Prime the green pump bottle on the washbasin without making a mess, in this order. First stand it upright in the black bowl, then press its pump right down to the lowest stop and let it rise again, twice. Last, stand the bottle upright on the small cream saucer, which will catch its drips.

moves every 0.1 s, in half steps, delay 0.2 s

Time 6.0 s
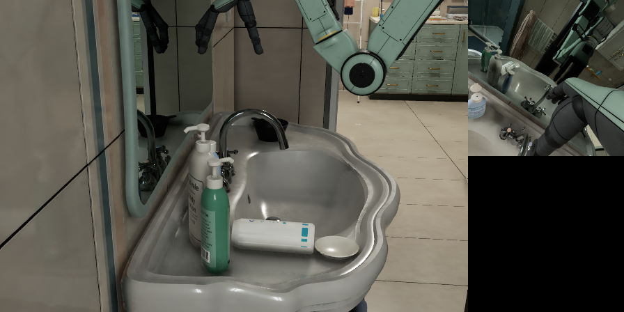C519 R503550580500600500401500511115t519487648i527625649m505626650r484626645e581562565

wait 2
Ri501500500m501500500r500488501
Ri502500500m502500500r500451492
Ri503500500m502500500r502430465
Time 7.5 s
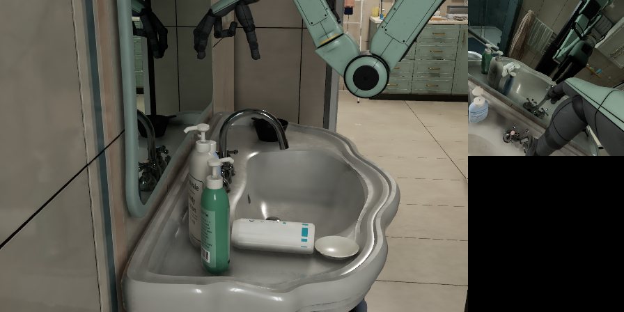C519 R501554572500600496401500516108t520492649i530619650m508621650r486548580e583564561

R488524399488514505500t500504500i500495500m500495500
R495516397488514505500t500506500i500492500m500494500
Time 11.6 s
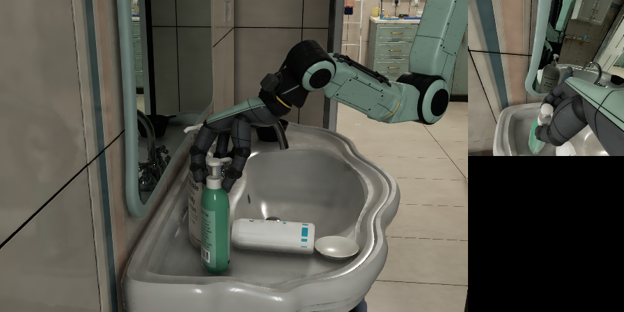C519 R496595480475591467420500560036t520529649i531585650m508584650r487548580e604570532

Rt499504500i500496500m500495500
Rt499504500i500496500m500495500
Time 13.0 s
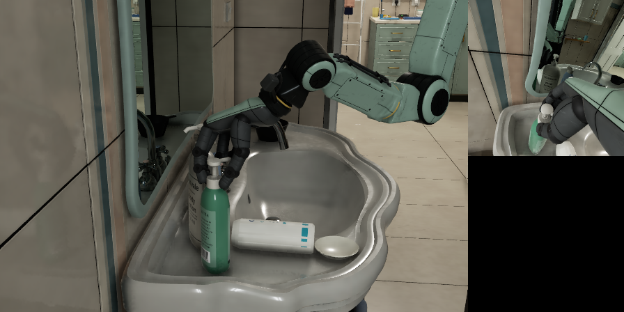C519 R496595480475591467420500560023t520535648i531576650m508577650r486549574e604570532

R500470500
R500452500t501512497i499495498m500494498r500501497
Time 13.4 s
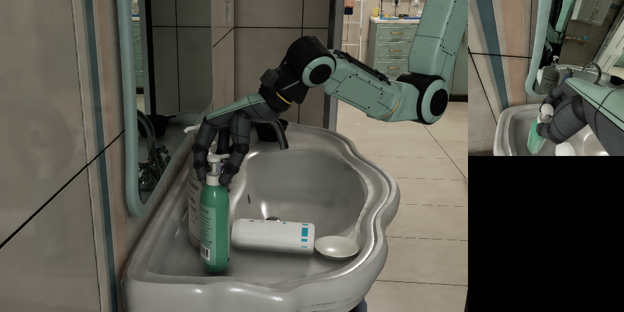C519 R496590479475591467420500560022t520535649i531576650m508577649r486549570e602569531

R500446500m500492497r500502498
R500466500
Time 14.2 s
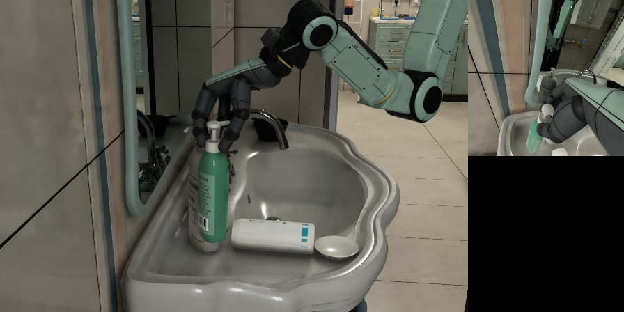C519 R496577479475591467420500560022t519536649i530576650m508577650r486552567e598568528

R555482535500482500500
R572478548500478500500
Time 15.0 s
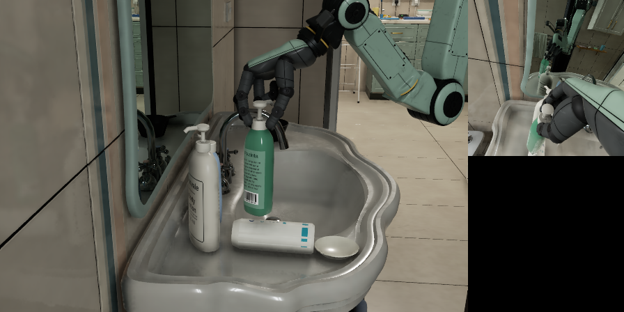C519 R519572499484591462407499537021t519536649i530576650m508577650r486552567e619574545

R535506583500488500500
R534508579500490500500
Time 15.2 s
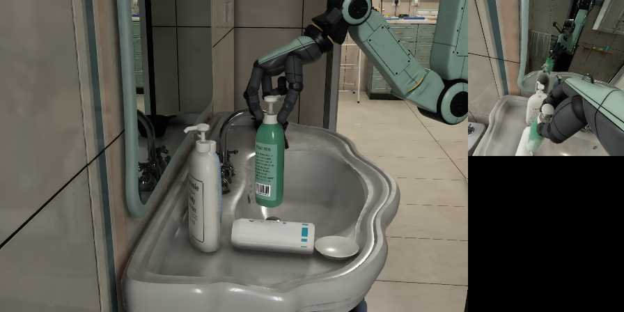C519 R524572510488591461405500530021t519536649i530576650m508577650r486552567e626575549

R532508577502494500500
R530508575502496498500
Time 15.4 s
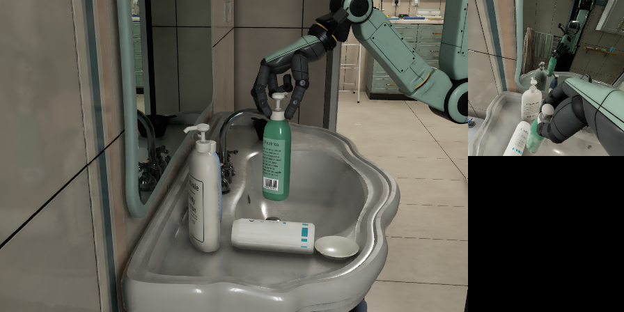C519 R529573521490591459403500524021t519536649i530576650m508577650r486552567e635574551

R530508575500496498500
R530506575
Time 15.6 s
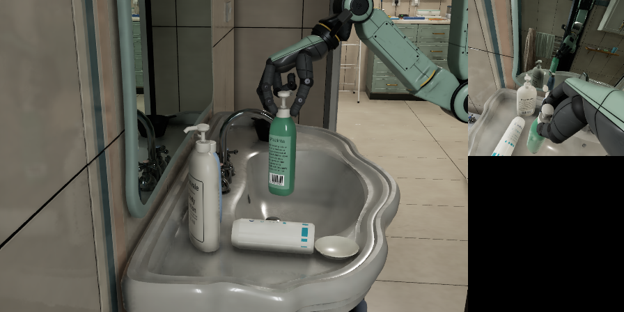C519 R533574530490591460402499522021t519536649i530576650m508577650r486552567e639574549

R530504573502498500500
R530504571
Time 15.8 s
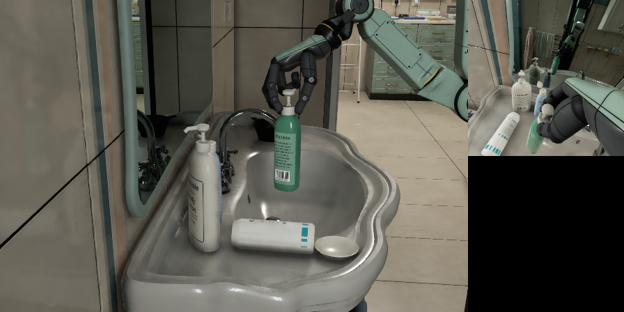C519 R535575536491591459402500521021t519536649i530576650m508577650r486552567e641574548

R530504573502502498500
R534502575502504498500
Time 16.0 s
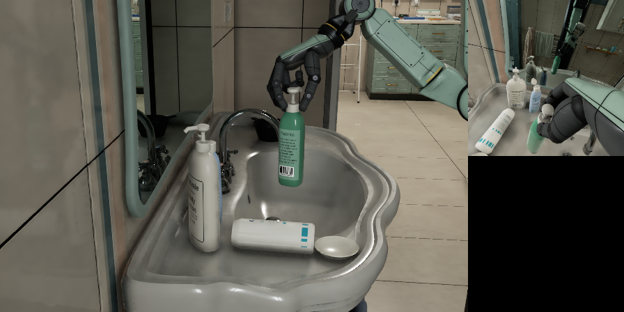C519 R539575544491591459402499520021t519536649i530576650m508577650r486552567e643574546

R536500577500506498500
R536500579500508498500
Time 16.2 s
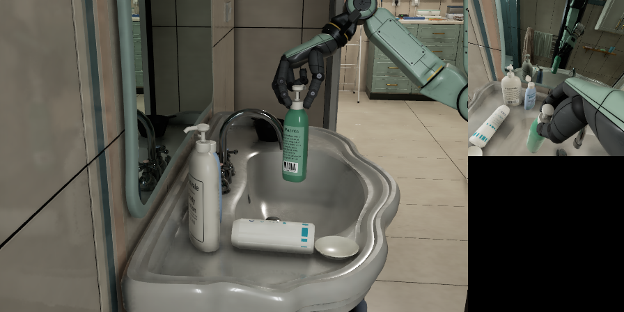C519 R543576554491591459402499521021t519536649i530576650m508577650r486552567e642573542

R533500581502510498500
R533498587502512498500
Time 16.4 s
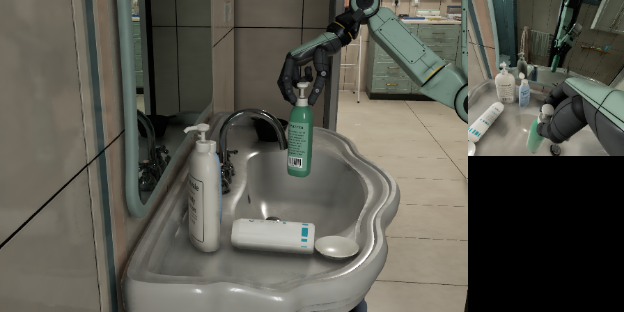C519 R547576563490591459403499523021t519536649i530576650m508577650r486552567e640574540

R532496595500516496500
R530496601500520496500
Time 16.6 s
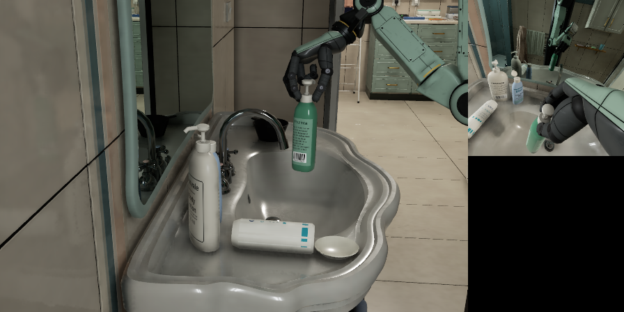C519 R550576570488591460403499526021t519536649i530576650m508577650r486552567e639574540

R523496604502522498500
R515496606502524498500
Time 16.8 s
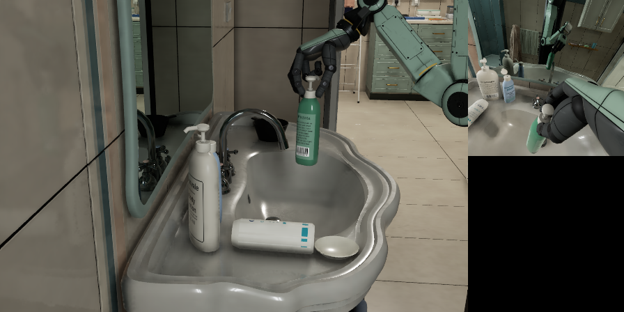C519 R554575583485591461406499534021t519536649i530576650m508577650r486552567e633574543

R507494607500526496500
R501494606500528498500
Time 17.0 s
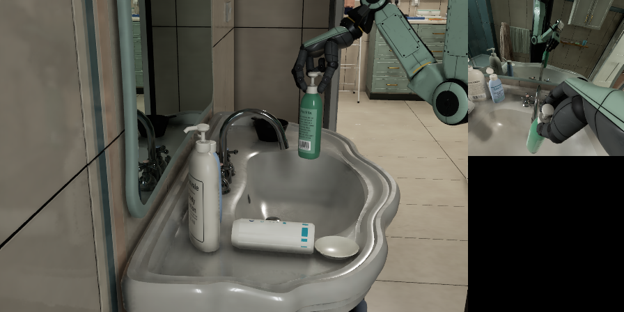C519 R556575595482591462409499541021t519536649i530576650m508577650r486552567e629575548

R495494606502530498500
R491492606502532498500
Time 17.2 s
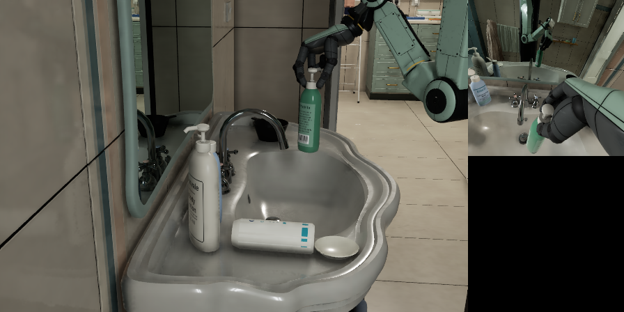C519 R557575604480591463412500548021t519536649i530576650m508577650r486552567e628575551

R485492605502534498500
R481492605502534498500
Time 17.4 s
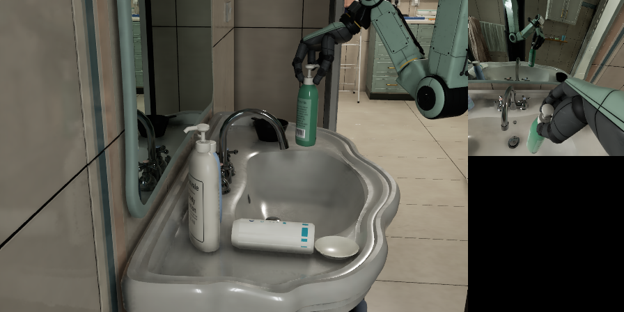C519 R556574616476591466418500557021t519536649i530576650m508577650r486552567e625574557

R477492604502534498500
R473492604502534500500
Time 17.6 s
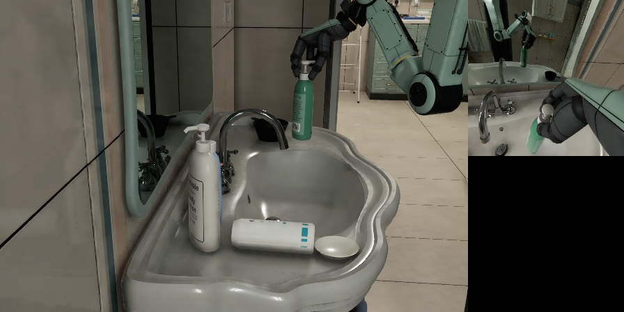C519 R555574627472591469426500567021t519536649i530576650m508577650r486552567e623574564

R471492602502536500500
R470492600502536500500
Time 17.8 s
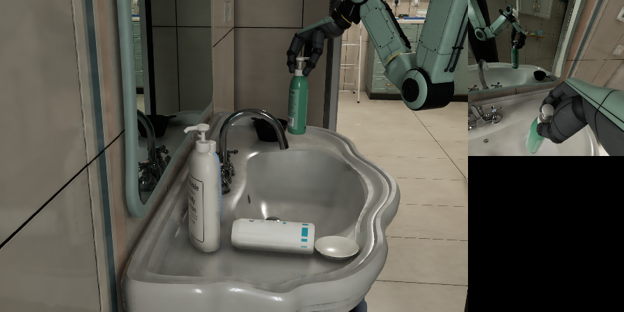C519 R551573642469591474437501578021t519536649i530576650m508577650r486552567e619572573

R468490600502536500500
R466490598502536500500
